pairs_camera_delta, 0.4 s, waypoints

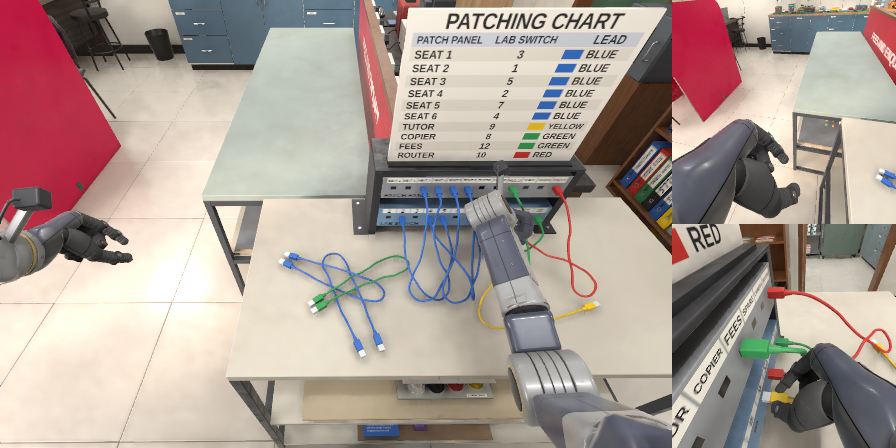R 416 -5 816, 5 7 100, 99 16 -6, 2, tips 14 35 125, 17 58 126, 7 45 62, -10 43 56, -22 42 50. L -365 41 550, 46 37 81, 53 62 -58, 15, tips 15 -26 124, 15 -69 125, 7 -43 74, -10 -40 66, -22 -39 60. Base. Head 0 47. Camera 1493, 0 -68 -73

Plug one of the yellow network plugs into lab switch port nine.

R: position x=-2 y=-5 z=+3 rotation rx=-1.1 ry=+0.0 rz=+0.7 grip=-1 thumb thumb_x=+3 thumb_y=+20 thumb_z=-7 index index_x=+2 index_y=-20 index_z=-8 middle middle_x=+0 middle_y=+0 middle_z=+1 ring ring_x=+0 ring_y=-1 ring_z=+0 little little_x=+1 little_y=+0 little_z=+0 | L: position x=+0 y=+0 z=+0 grip=-1 thumb thumb_x=+0 thumb_y=+0 thumb_z=+0 index index_x=+0 index_y=+0 index_z=+0 middle middle_x=+0 middle_y=+0 middle_z=+0 ring ring_x=+0 ring_y=+0 ring_z=-1 little little_x=+0 little_y=+0 little_z=+0 | base forward=+0 left=+0 turn_left=+0.0 | head pan=-0.2 tilt=-0.1
